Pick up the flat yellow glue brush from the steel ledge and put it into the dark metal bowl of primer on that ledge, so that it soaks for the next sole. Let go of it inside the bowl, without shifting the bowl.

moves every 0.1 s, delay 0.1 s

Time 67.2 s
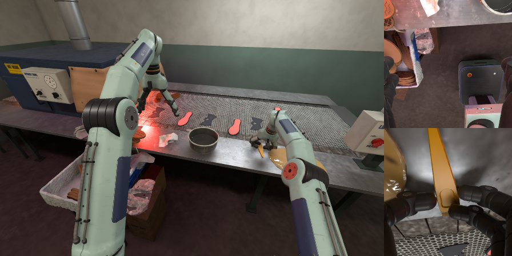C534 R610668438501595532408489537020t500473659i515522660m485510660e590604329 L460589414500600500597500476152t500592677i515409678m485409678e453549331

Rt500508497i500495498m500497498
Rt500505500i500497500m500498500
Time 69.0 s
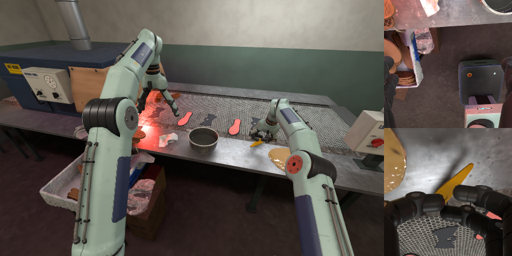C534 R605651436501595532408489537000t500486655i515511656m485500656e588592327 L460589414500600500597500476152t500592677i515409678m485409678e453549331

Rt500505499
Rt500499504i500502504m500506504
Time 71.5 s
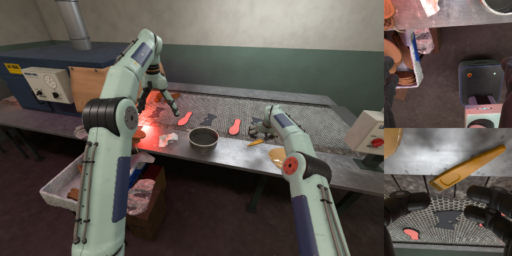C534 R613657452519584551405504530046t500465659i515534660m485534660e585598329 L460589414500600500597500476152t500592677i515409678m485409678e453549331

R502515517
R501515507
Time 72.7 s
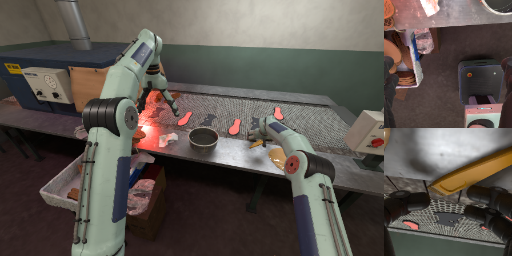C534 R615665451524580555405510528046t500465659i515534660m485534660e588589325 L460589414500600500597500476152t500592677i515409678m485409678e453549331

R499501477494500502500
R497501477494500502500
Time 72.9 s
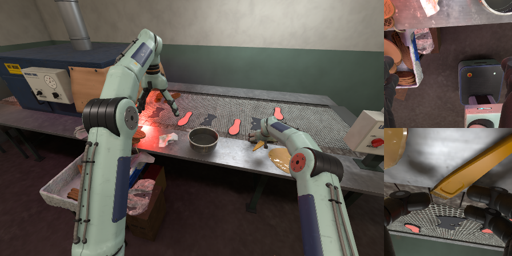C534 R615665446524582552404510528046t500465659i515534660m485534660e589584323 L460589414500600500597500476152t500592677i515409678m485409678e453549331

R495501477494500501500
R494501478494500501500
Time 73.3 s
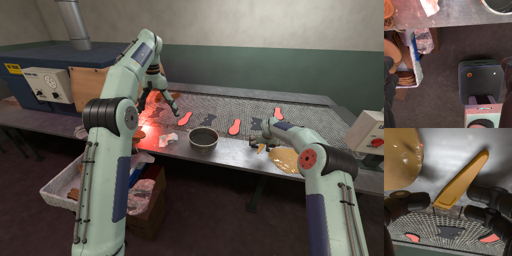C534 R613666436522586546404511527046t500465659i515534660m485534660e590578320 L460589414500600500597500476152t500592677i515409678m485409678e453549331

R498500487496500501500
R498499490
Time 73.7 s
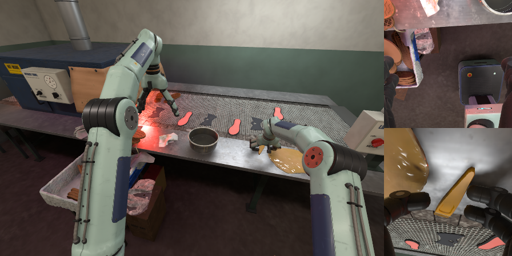C534 R612666431521588542404511526046t500465659i515534660m485534660e590575318 L460589414500600500597500476152t500592677i515409678m485409678e453549331

R500484503499503502500
R500484502499506503500
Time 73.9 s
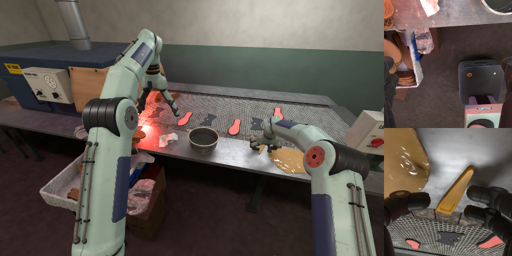C534 R612662432521589541404510527046t500465659i515534660m485534660e590575318 L460589414500600500597500476152t500592677i515409678m485409678e453549331

R501486501499509505500
R501489501499512506500
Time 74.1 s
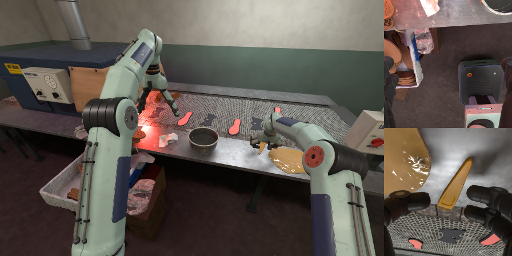C534 R612659432521589540406508532046t500465659i515534660m485534660e589575319 L460589414500600500597500476152t500592677i515409678m485409678e453549331

R502492501499514507500
R501493501499515507500
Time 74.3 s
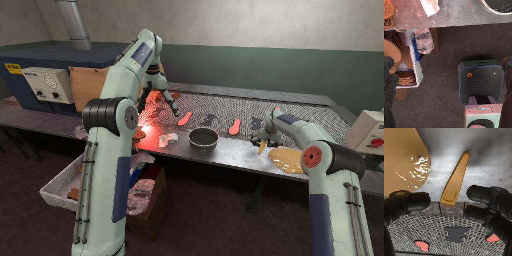C534 R612657432520591537409503541046t500465659i515534660m485534660e588577320 L460589414500600500597500476152t500592677i515409678m485409678e453549331

R501493501499515507500
R501493502499514507500
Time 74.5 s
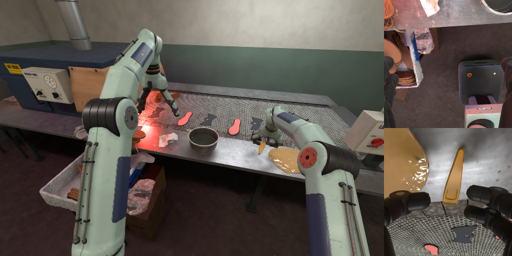C534 R613656432519592534414499551046t500465659i515534660m485534660e587579321 L460589414500600500597500476152t500592677i515409678m485409678e453549331

R500494502499514508500
R501494502500514507500
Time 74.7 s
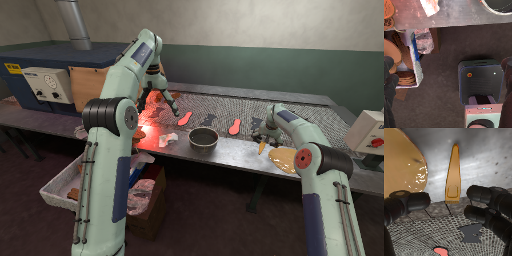C534 R613654432518593532420495559046t500465659i515534660m485534660e587582323 L460589414500600500597500476152t500592677i515409678m485409678e453549331

R501495501500512506500
R501495501499509505500
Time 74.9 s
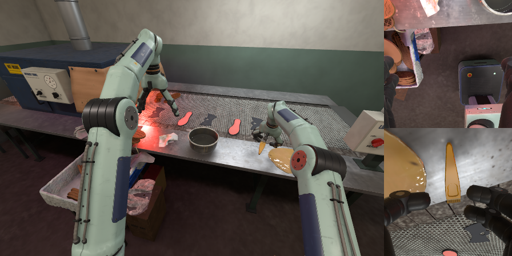C534 R613653433516594530427491567046t500465659i515534660m485534660e586585324 L460589414500600500597500476152t500592677i515409678m485409678e453549331

R501498501499505503500
hold
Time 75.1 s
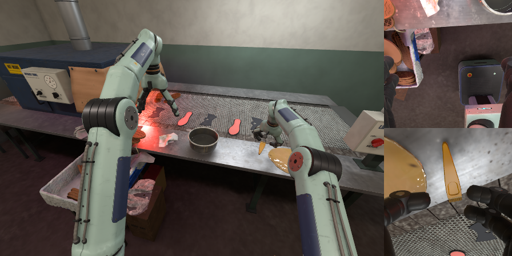C534 R613652433514595529431489572046t500465659i515534660m485534660e586588326 L460589414500600500597500476152t500592677i515409678m485409678e453549331

R500499500
hold
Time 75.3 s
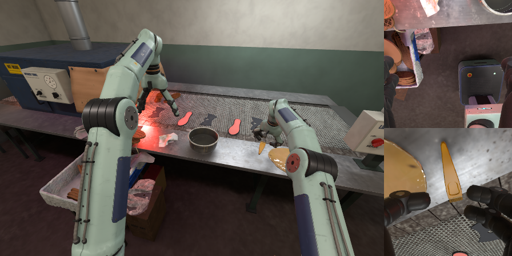C534 R613652433514595528432489572046t500465659i515534660m485534660e586588326 L460589414500600500597500476152t500592677i515409678m485409678e453549331

hold
hold
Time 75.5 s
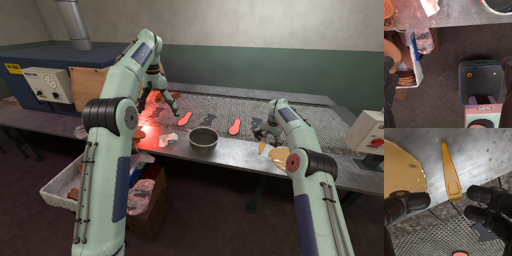C534 R613652433514595528431489572046t500465659i515534660m485534660e586588326 L460589414500600500597500476152t500592677i515409678m485409678e453549331

R504501504501499497500
R509503510503497494500
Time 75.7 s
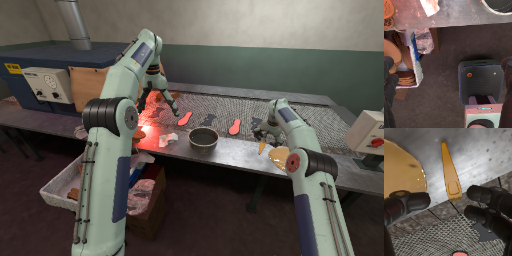C534 R614652434516594529431489572046t500465659i515534660m485534660e586589326 L460589414500600500597500476152t500592677i515409678m485409678e453549331

R513505515505495491500
R517505518506494488500
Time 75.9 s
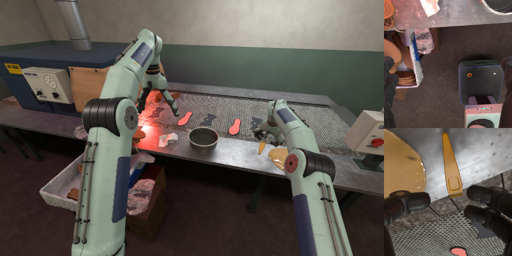C534 R616653437520592533428491569046t500465659i515534660m485534660e586590327 L460589414500600500597500476152t500592677i515409678m485409678e453549331

R519505521506493486500
R521505524507492486500
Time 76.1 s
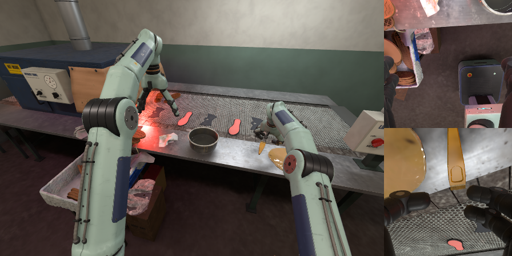C534 R620654441527589537424496565046t500465659i515534660m485534660e585592328 L460589414500600500597500476152t500592677i515409678m485409678e453549331

R522507525507492486500
R522508524507493486500
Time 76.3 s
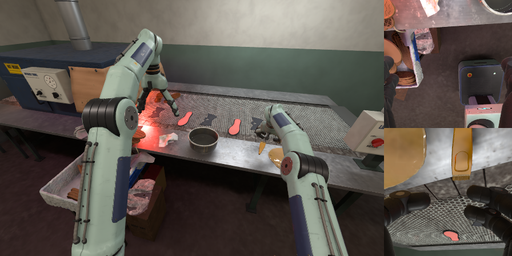C534 R625655446533584543420501560046t500465659i515534660m485534660e585596329 L460589414500600500597500476152t500592677i515409678m485409678e453549331

R518511521507494487500
R515512518506495489500
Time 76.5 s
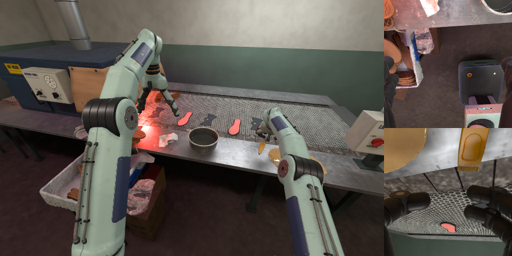C534 R629657451539578548418506557046t500465659i515534660m485534660e585600330 L460589414500600500597500476152t500592677i515409678m485409678e453549330

R509514510504496493500
R504515504
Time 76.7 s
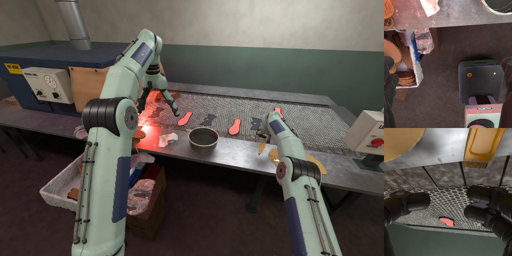C534 R631660453541575552416509554046t500465659i515534660m485534660e585602330 L460589414500600500597500476152t500592677i515409678m485409678e453549330

R501512500
R500509499
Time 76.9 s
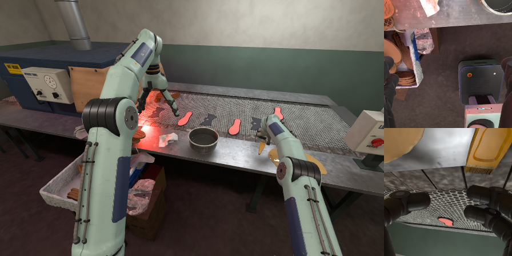C534 R632663453542574552416509554046t500465659i515534660m485534660e585602330 L460589414500600500597500476152t500592677i515409678m485409678e453549331

R499505498
R497501496
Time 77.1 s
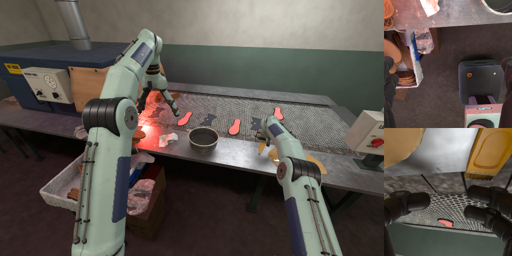C534 R632664453542574552416509554046t500465659i515534660m485534660e585601330 L460589414500600500597500476152t500592677i515409678m485409678e453549331

R496499493498500501500
R495499490495500503500
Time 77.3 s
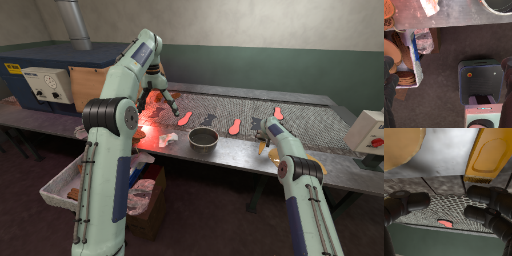C534 R631664452542575552416509554046t500465659i515534660m485534660e585598330 L460589414500600500597500476152t500592677i515409678m485409678e453549331

R492501487492500504500
R491500484491500505500
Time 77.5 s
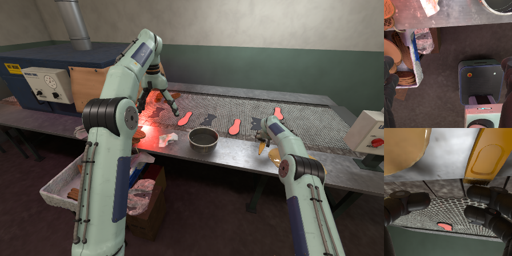C534 R629664449539579548416510553046t500465659i515534660m485534660e585598329 L460589414500600500597500476152t500592677i515409678m485409678e453549331

R490500483490500506500
R491501483490501505500
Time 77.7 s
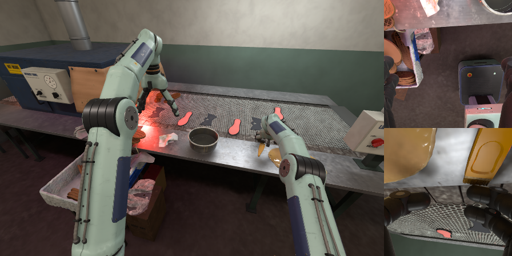C534 R627664445536583542415510553046t500465659i515534660m485534660e585597329 L460589414500600500597500476152t500592677i515409678m485409678e453549331

R491502485491501505500
R491500487492500504500
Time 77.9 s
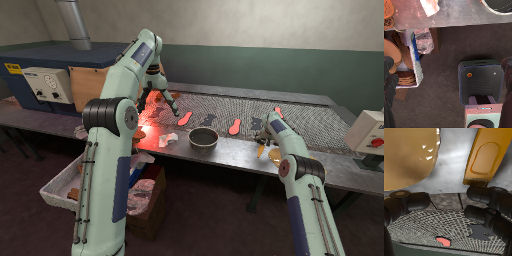C534 R625665442533587537415510552046t500465659i515533660m485534660e585598329 L460589414500600500597500476152t500592677i515409678m485409678e453549331

R494500489494500503500
R496500493496500502500
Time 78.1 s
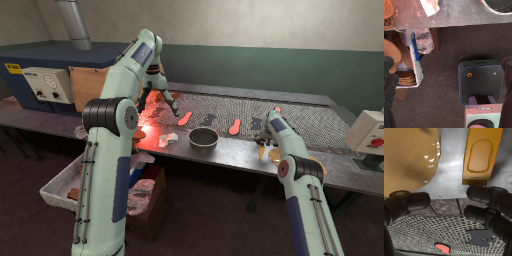C534 R624665440531589533415511552046t500465659i515533660m485534660e585599330 L460589414500600500597500476152t500592677i515409678m485409678e453549331

R498494497
R498489500499500501500
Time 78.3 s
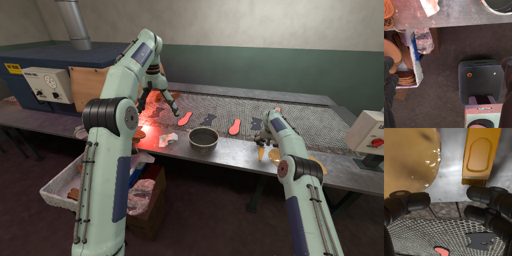C534 R623664439530590531415511552046t500465659i515533660m485534660e584600330 L460589414500600500597500476152t500592677i515409678m485409678e453549331

R493484495499501502500
R486484489498502505500
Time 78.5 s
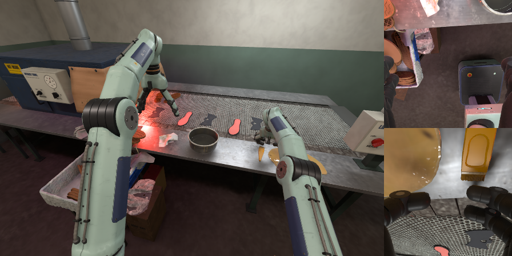C534 R622661438529591531415510552046t500465659i515533660m485534660e584599330 L460589414500600500597500476152t500592677i515409678m485409678e453549330

R481482483496503509500
R478485479495504512500
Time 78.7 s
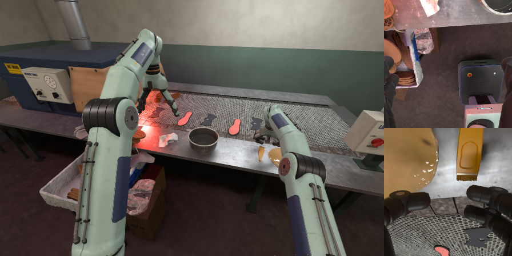C534 R618657435525593528416506553046t500465659i515533660m485534660e584594328 L460589414500600500597500476152t500592677i515409678m485409678e453549331

R476488477494505514500
R476489477494505514500
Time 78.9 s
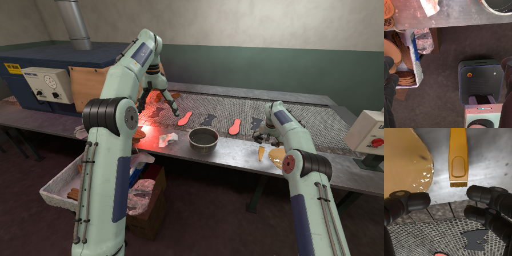C534 R613655430517596524417500556046t500465659i515533660m485534660e585588326 L460589414500600500597500476152t500592677i515409678m485409678e453549331

R480492480494504512500
R486494484495503509500
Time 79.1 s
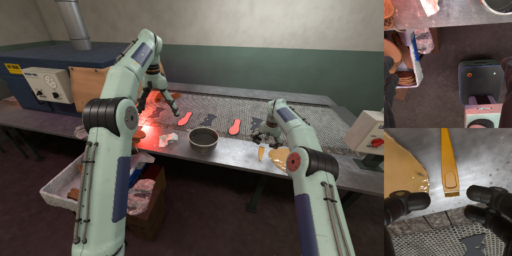C534 R608653426509598520419495559046t500465659i515533660m485534660e586586325 L460589414500600500597500476152t500592677i515409678m485409678e453549331

R492497490497501506500
hold
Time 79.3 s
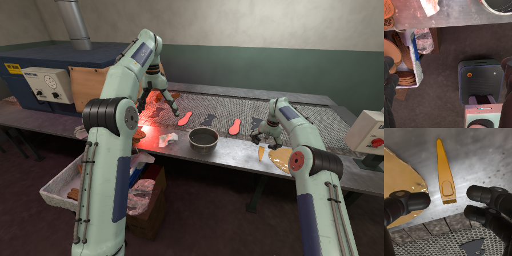C534 R606652424505598518420493560046t500465659i515533660m485534660e587584324 L460589414500600500597500476152t500592677i515409678m485409678e453549331

hold
hold
